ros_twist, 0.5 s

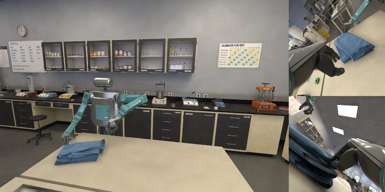R 546 -147 74, 64 61 -46, 34 31 89, 0, tips 16 31 124, 20 46 124, 3 45 124. L 477 310 252, 2 -4 -100, -46 89 -5, 33, tips 15 -23 124, 21 -71 125, 4 -71 125. Base. Camera 1535 862 778, -96 -23 -18, -24 97 1

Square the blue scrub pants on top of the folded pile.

right_twist: {linear: {x: -0.017, y: -0.011, z: 0.001}, angular: {x: -0.01, y: -0.01, z: -0.04}}
right_gripper: {position: 0.000}
right_thumb: {thumb_x: 0.000, thumb_y: 0.000, thumb_z: 0.000}
right_index: {index_x: 0.000, index_y: 0.000, index_z: 0.000}
right_middle: {middle_x: 0.000, middle_y: 0.000, middle_z: 0.000}
left_twist: {linear: {x: 0.000, y: 0.000, z: 0.000}, angular: {x: 0.00, y: 0.00, z: 0.00}}
left_gripper: {position: 0.033}
left_thumb: {thumb_x: 0.000, thumb_y: 0.000, thumb_z: 0.000}
left_index: {index_x: 0.000, index_y: 0.000, index_z: 0.000}
left_middle: {middle_x: 0.000, middle_y: 0.000, middle_z: 0.000}
cmd_vel: {linear: {x: 0.000, y: 0.000}, angular: {z: 0.000}}
